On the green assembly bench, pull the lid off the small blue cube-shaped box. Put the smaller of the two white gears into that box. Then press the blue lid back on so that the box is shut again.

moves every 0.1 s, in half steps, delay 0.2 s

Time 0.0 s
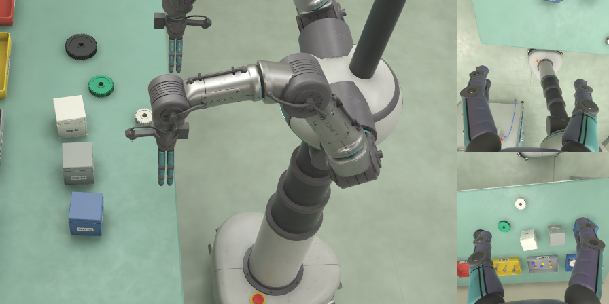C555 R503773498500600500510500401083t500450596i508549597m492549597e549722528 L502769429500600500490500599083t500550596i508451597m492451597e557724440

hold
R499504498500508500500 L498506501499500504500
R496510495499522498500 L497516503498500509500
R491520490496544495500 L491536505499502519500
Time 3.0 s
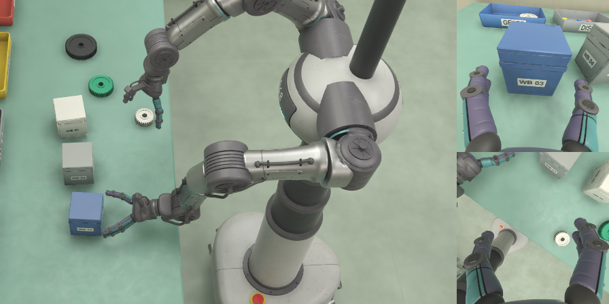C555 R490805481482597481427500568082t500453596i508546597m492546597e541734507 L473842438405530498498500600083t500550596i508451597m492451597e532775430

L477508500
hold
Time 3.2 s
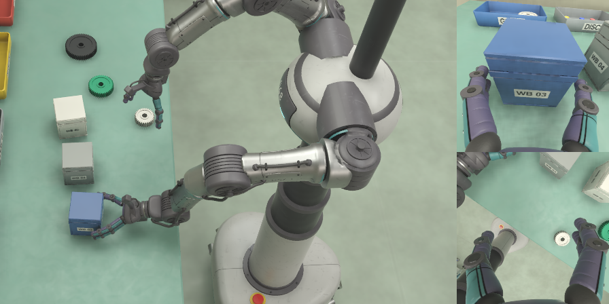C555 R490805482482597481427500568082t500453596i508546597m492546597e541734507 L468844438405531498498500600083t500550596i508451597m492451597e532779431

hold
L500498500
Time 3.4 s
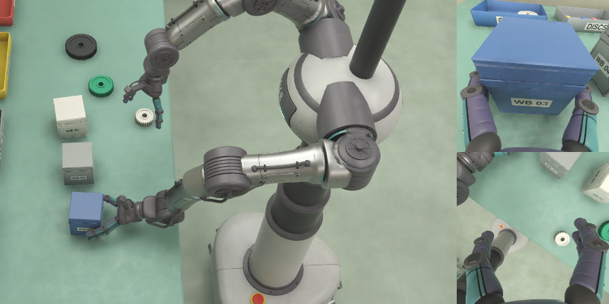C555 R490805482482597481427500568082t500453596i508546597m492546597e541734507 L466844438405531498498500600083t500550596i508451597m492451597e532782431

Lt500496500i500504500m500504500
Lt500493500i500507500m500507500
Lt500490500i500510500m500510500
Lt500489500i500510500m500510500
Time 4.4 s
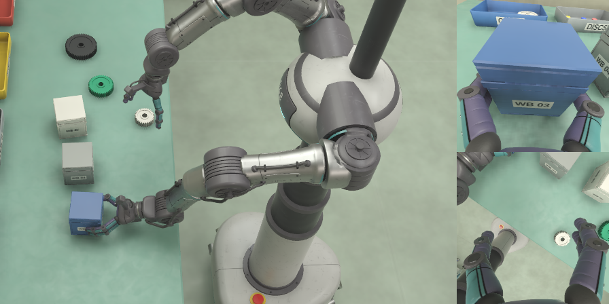C555 R490805482482597481427500568082t500453596i508546597m492546597e541734507 L466844438405531498498500600063t500538596i508463597m492463597e532782431

Lt500460488i500535492m500535492
Lt500459486
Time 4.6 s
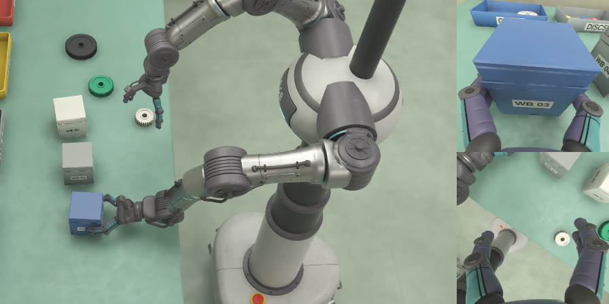C555 R490805482482597481427500568082t500453596i508546597m492546597e541734507 L466844438405531498498500600061t500536597i508465597m492465597e532782431

Li500536491m500536491
hold
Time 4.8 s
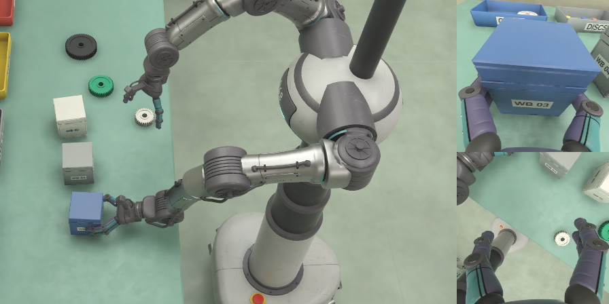C555 R490805482482597481427500568082t500453596i508546597m492546597e541734507 L466844438405531498498500600060t500536597i508465597m492465597e532782431

hold
L504494501t500461488
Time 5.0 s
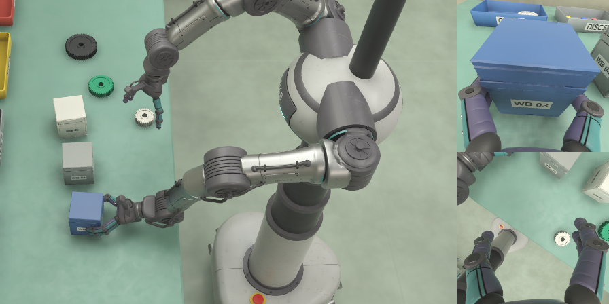C555 R490805482482597481427500568082t500453596i508546597m492546597e541734507 L466844438405531498498500600060t500535596i508464597m492464597e532782431

L508488500i500535492m500535492
R500508494 L526476505500506500500t500462489
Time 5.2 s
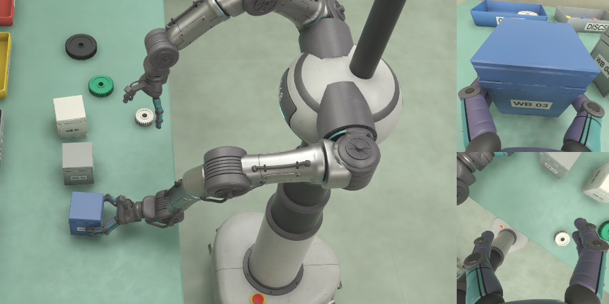C555 R490805482482597481427500568082t500453596i508546597m492546597e541734507 L466844438405531498498500600060t500535596i508464597m492464597e532782431

R499520482e487516498 L552466514500514500500i500534493m500534493
R499528473e482522497 L563468530500530500500
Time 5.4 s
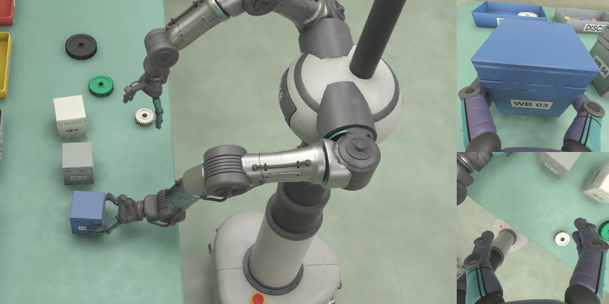C555 R489806481482597481427500568082t500453596i508546597m492546597e541734507 L468843438405531499499500600060t500535596i508464597m492464597e532780431

R499532473e483526492 L558482550500550500500t500463490i500533493m500533493
R496532472e485528490 L550496565500564500500
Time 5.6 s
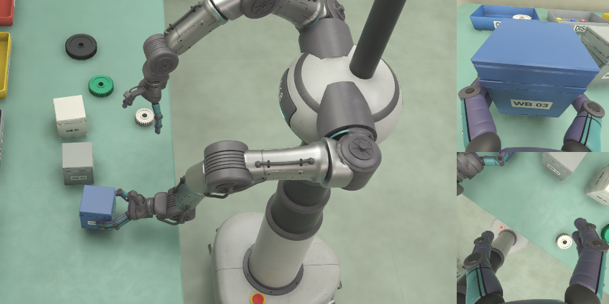C555 R489809478482597481427500568082t500453596i508546597m492546597e539737506 L476838441405531509510500600060t500536596i508464597m492464597e532772429

R496530472e485528490 L543504569500568500500
R498530471e485528490 L536510567500566500500
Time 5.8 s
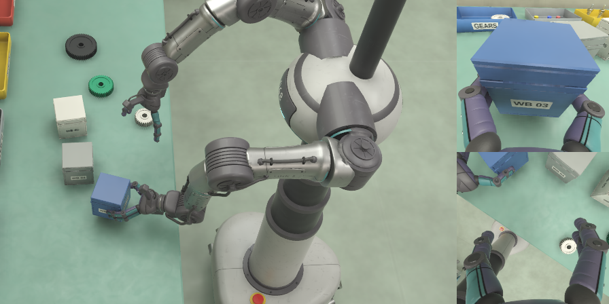C555 R489812476482597481427500568082t500453596i508546597m492546597e538739506 L480838447408531525526500597060t500536596i508464597m492464597e532771429

R499532473e485530490 L530516560500558500500
R499532473e487532489 L520524540500540500500
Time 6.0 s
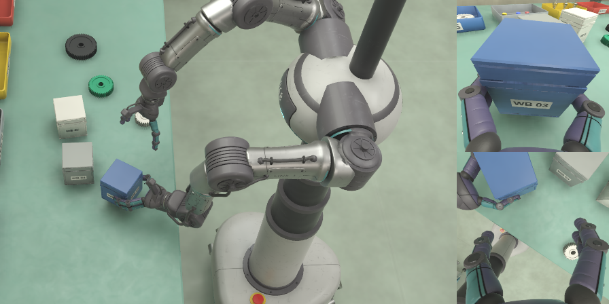C555 R489815473482597481427500568082t500453596i508546597m492546597e536742505 L484838454417531547549500587060t500536596i508464597m492464597e532771428

R497530474e488534489 L509530518
R498522480e491526492 L504524505
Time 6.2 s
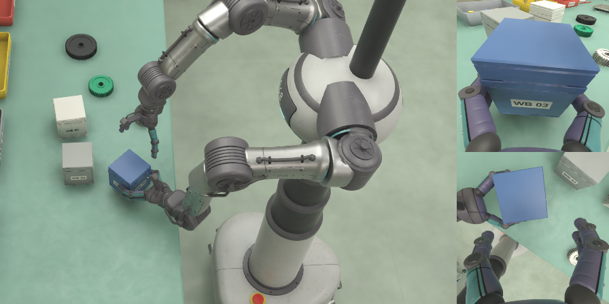C555 R488819470482597481427500568082t500453596i508546597m492546597e535745504 L487840461428531562565500576060t500536596i508464597m492464597e532772430

L501512502
R501502498
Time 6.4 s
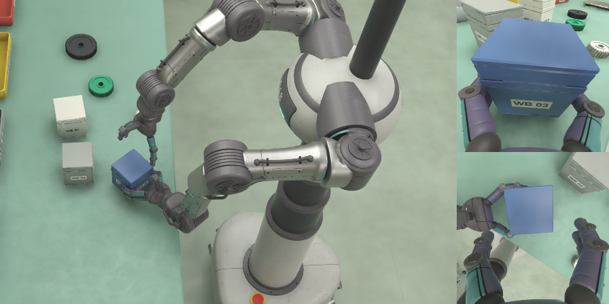C555 R488822467482597481427500568082t500453596i508546597m492546597e533748502 L488844462430531565568500573060t500536596i508464597m492464597e532776430

R500500500
hold
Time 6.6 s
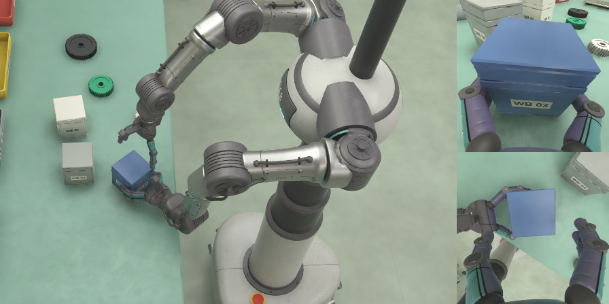C555 R488822467482597481427500568082t500453596i508546597m492546597e533750502 L488844462430531565568500573060t500536596i508464597m492464597e532777430

hold
hold
R496530495
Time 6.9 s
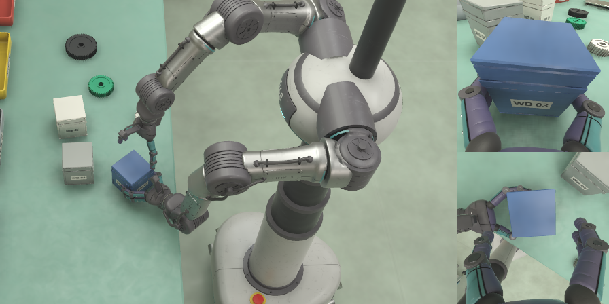C555 R488823467482597481427500568082t500453596i508546597m492546597e533750502 L488844462430531565568500573060t500536596i508464597m492464597e532777430

R491558490500502500500e480552497
R490558488e480556502
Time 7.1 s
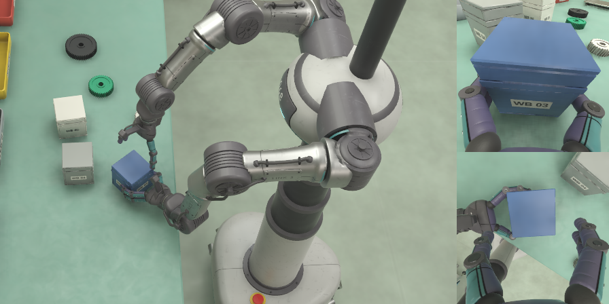C555 R488823467482597481427500568082t500453596i508546597m492546597e533750502 L488844462430531565568500573060t500536596i508464597m492464597e532777430

R491542492
R496524495
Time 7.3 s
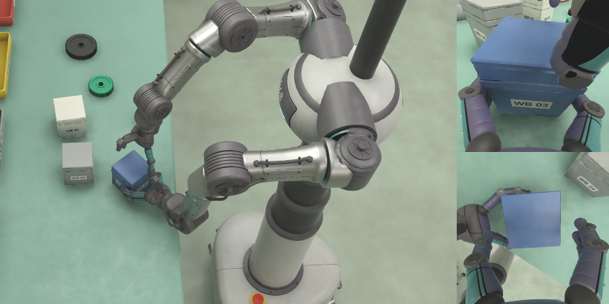C555 R487830465482597481427500569082t500453596i508546597m492546597e531755501 L488844462430531565568500573060t500536596i508464597m492464597e532777430

R499508498
hold
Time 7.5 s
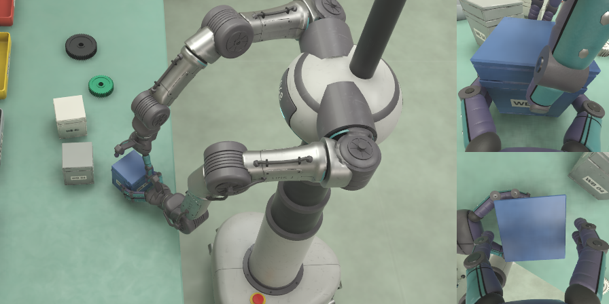C555 R486834464482597481428500569082t500453596i508546597m492546597e529760501 L488844462430531565568500573060t500536596i508464597m492464597e532777430

Rt500502500i500498500m500498500
Rt500505500i500494500m500494500
Rt500508500i500491500m500491500
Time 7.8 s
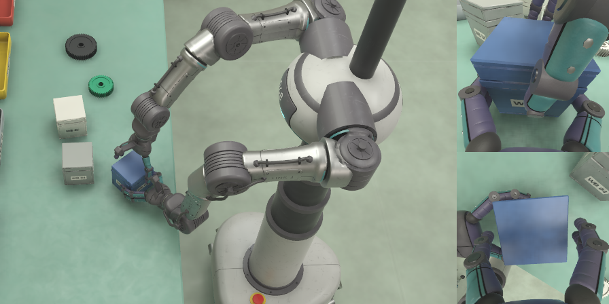C555 R486835464482597481428500569081t500453596i508546597m492546597e529762501 L488844462430531565568500573060t500536596i508464597m492464597e532777430

Rt500510500i500490500m500490500
Rt500509500i500495500m500495500
Rt500507500i500495500m500495500
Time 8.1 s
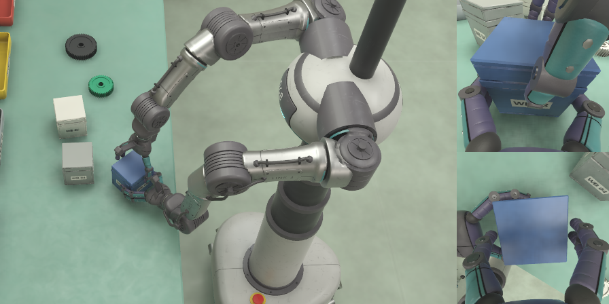C555 R486835464482597481428500569072t500458596i508541597m492541597e529762501 L488844462430531565568500573060t500536596i508464597m492464597e532777430

Rt500504501i500493501m500493501
Rt500520500i500480499m500480499
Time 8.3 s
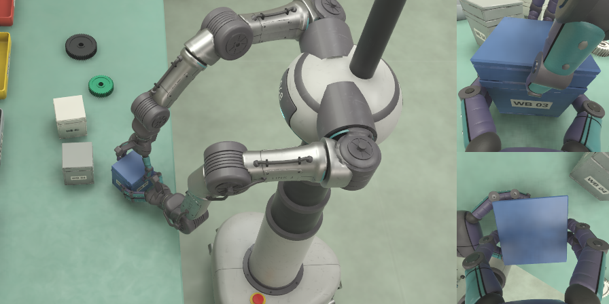C555 R486835464482597481428500569063t500463596i508537597m492537597e529762501 L488844462430531565568500573060t500536596i508464597m492464597e532777430

Rt500536493i500468495m500468495
Rt500540489i500466493m500466493
Rt500541487i500465491m500465491
Rt500541486m500464491
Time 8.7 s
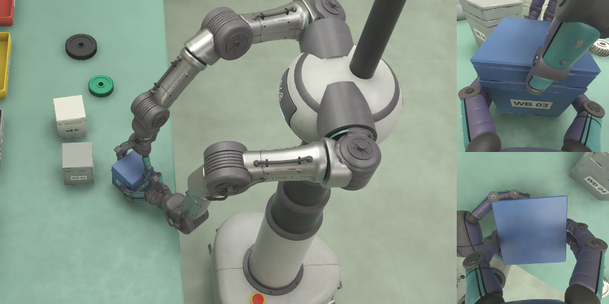C555 R486835464482597481428500569059t500464597i508535597m492535597e529761501 L488844462430531565568500573060t500536596i508464597m492464597e532777430

Ri500464491
Rt500540487i500465491m500465491
Rt500537490i500467493m500467493
Rt500535492i500469494m500469494
R500492500t500533492i500470494m500470494
R500484500t500533493i500471495m500471495
